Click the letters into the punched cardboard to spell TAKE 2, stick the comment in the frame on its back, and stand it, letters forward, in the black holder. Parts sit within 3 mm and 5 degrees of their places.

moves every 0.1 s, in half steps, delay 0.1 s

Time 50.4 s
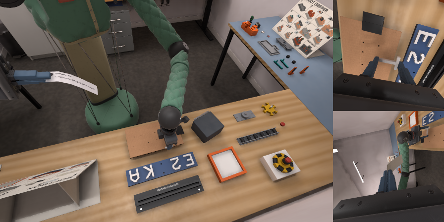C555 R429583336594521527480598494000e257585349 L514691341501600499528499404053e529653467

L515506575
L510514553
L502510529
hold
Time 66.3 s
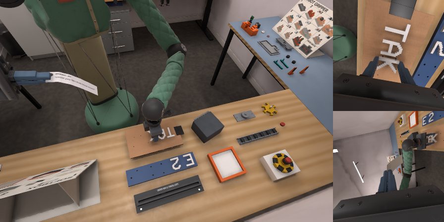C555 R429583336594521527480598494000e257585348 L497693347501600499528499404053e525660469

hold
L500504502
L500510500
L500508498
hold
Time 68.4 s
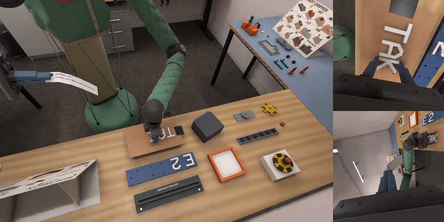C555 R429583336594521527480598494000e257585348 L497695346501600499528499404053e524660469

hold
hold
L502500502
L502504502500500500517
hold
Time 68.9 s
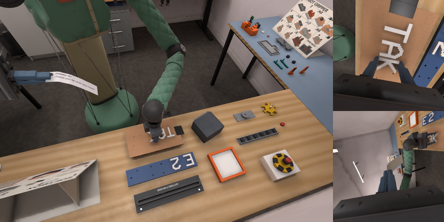C555 R429583336594521527480598494000e257585348 L497695346501600499528499404053e524660469

hold
hold
L502494502
L509478496
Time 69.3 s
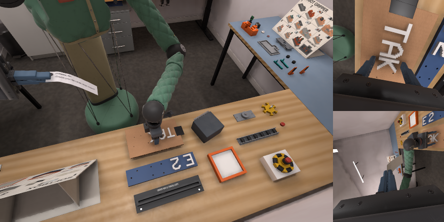C555 R429583336594521527480598494000e257585348 L497696346501600499528499404070e524660469

L523462488
L548470473e507466467
L570490459e506462460
L579498453e501462455
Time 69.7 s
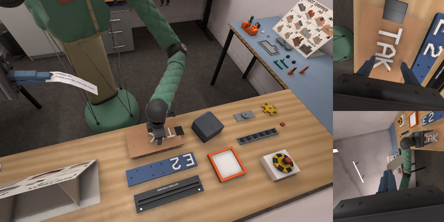C555 R429583336594521527480598494000e257585348 L505691341501600499528499404070e526654465

L581496453e498462451
L581494453e496460448
L581494453e493456445
L583494452e488452438
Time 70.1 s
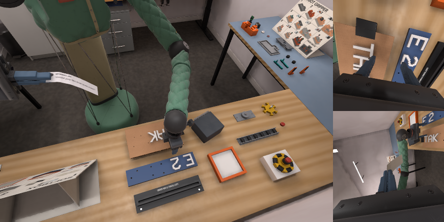C555 R429583336594521527480598494000e257585349 L522691330501600500528500404070e527646456

L579496451e481450433
L561508463
L539516477
L520514492
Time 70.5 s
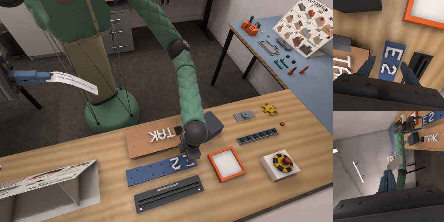C555 R429583336594521527480598494000e257585349 L537693320501600500528500404070e524639447

hold
hold
hold
L500498502
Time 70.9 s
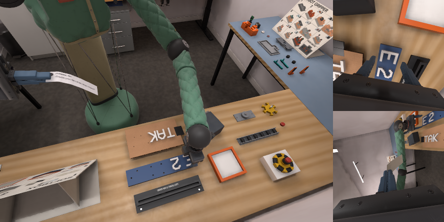C555 R429583336594521527480598493000e257585349 L539694319501600499528499404070e524639447

hold
L500506500
L502520500
L502532502
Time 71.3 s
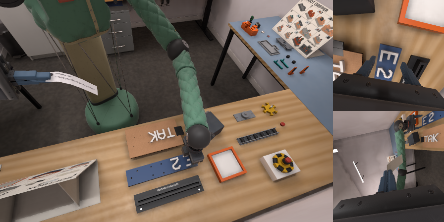C555 R429583336594521527480598494000e257585349 L539696319501600499528499404070e523640446

L500532502
L500522502
L500510502
L502502502
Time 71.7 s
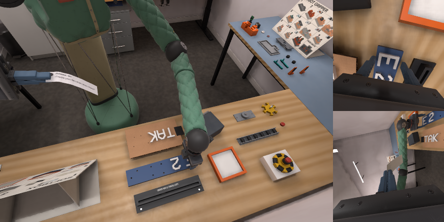C555 R429583336594521527480598494000e257585349 L539702319501600499528499404070e521641446

hold
hold
L499496504500500500460
L499496504500500500460
L501498504500500502460
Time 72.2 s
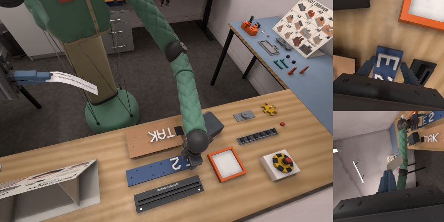C555 R429583336594521527480598494000e257585349 L539702319501600499528499404070e521641446

L501498504500500502460
L500498502500500500490
L500498502500500500490
L500492502500500500490
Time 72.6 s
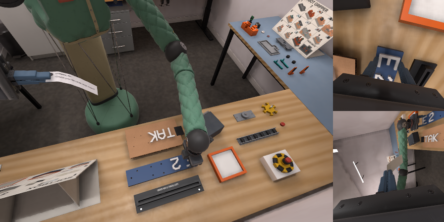C555 R429583336594521527480598493000e257585349 L539702319501600500528499404053e521641446

L498470502
L491446504
L464442517e507496506
L432456533e507514518
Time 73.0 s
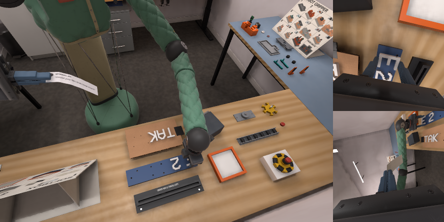C555 R429583336594521527480598494000e257585349 L537695319501600500528499404053e524641448

L414478540e498528520
L410492539e488532518
L406498540e485536515
L403500544e482536517
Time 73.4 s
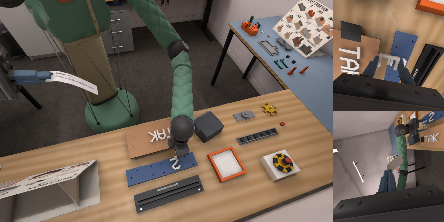C555 R429582336594521527480598493000e257585349 L519691327501600499528499404053e525648456

L405498544e481536514
L406496542e480532510
L406502540e476532507
L408502538e474530505
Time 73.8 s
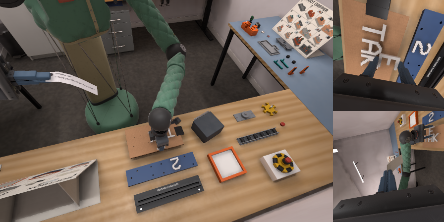C555 R429583336594521527480598494000e257585349 L499691337501600499528499404053e522656461

L427508530500502500500
L451512521
L475510511
hold
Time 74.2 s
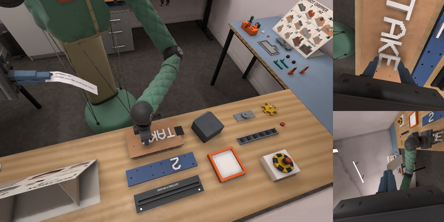C555 R429583336594521527480598494000e257585348 L485694342501600499527499404053e519661463

hold
hold
L499500504
L499504504
L497502504
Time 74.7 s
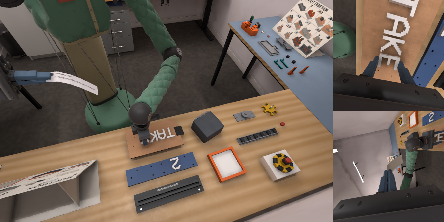C555 R429583336594521527480598494000e257585348 L484694342501600499527499404053e518661463

L498498502
L500496500
L504496499
L505498503
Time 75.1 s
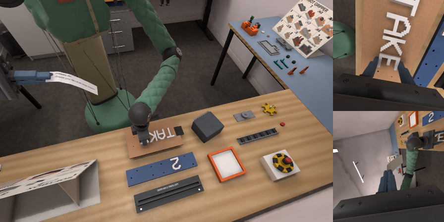C555 R429583336594521527480598494000e257585348 L484695342501600499527499404053e518661463

L503498507
L500498508
L497500505
L498504502
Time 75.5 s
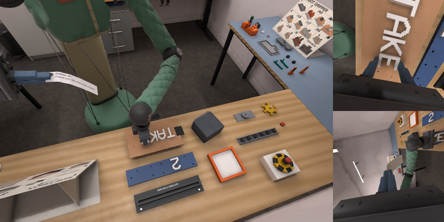C555 R429583336594521527480598494000e257585348 L484695342501600499527499404053e518662464

L500510500
L500508500
hold
L500496502
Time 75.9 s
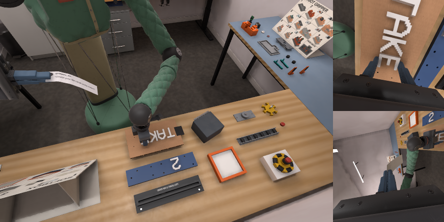C555 R429583336594521527480598493000e257585348 L484696342501600500527499404053e518662463

L500488502
L502488502
L502490502
hold
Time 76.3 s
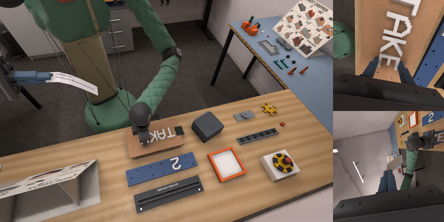C555 R429583336594521527480598494000e257585348 L485695342501600499527499404053e518662463

hold
hold
hold
L500500502
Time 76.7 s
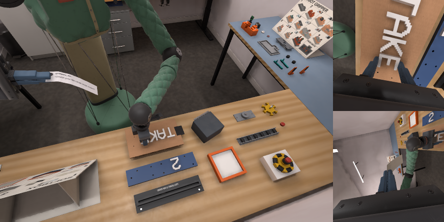C555 R429583336594521527480598493000e257585348 L484695342501600499527499404053e518662463

L499502504500500500517
L499502504
hold
hold
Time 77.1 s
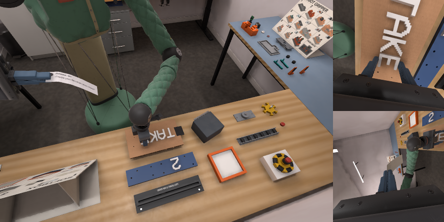C555 R429583336594521527480598494000e257585348 L484696342501600499527499404070e518662463

L502494502
L509478496
L521466488
L542474472e507468467
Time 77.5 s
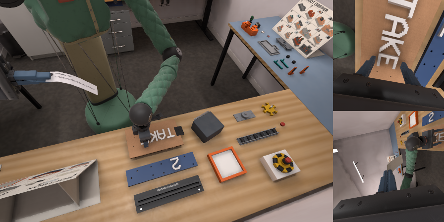C555 R429583336594521527480598494000e257585348 L486692341501600499527499404070e519660462

L562492458e504464460
L573500452e501464457
L579498451e497462454
L577496451e496458452
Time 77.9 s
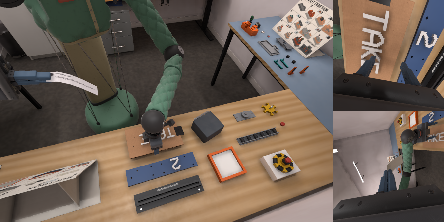C555 R429583336594521527480598494000e257585348 L502692330501600500527500404070e520653455

L576496448498498500500e490456447
L576496450e487454444
L573496454e483454443
L559504463e482462449
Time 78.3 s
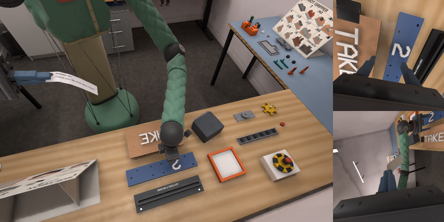C555 R429583336594521527480598494000e257585349 L518692318500600500528500404070e519643446

L535514477
L518510489
hold
hold
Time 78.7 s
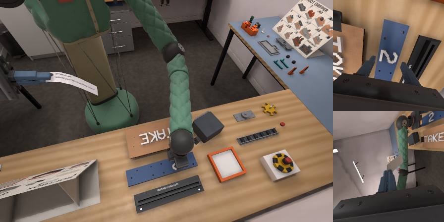C555 R429583336594521527480598494000e257585349 L523694314501600499528499404070e518641443

hold
L500498502
hold
L500506502
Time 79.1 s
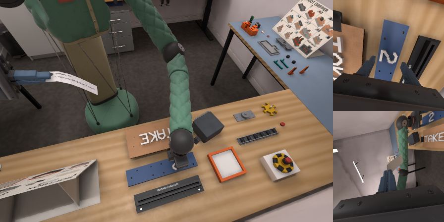C555 R429583336594521527480598494000e257585349 L523694314501600499528499404070e518641442

L499518504
L499528504
L500530502
L500524502
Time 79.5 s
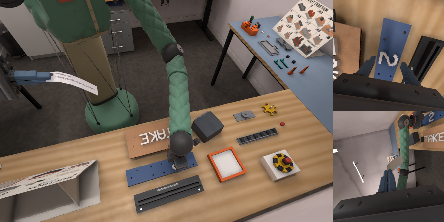C555 R429583336594521527480598494000e257585349 L523700314501600499528499404070e517643442

L499512504
L499502504
hold
L499496504500500500460
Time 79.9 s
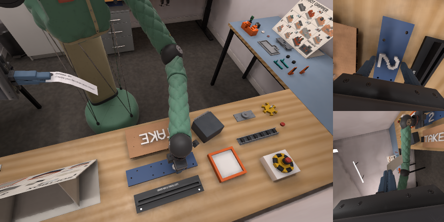C555 R429583336594521527480598494000e257585349 L523702314501600499528499404070e516644443

L499496504500500500460
L500496502500500500460
L500496502500500500490
L499490504500500500490
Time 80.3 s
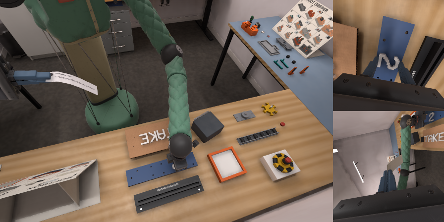C555 R429583336594521527480598494000e257585349 L523702314501600500528499404053e516643442

L499464506500500500490
L492438511
L461444523e505498503
L427468538e501518515
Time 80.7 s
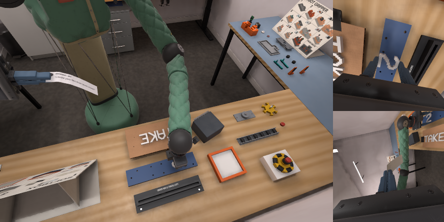C555 R429583336594521527480598494000e257585349 L519693316501600499528499404053e519643445

L407486544e490534520
L399494547e484538519
L400502551e482538519
L402500551
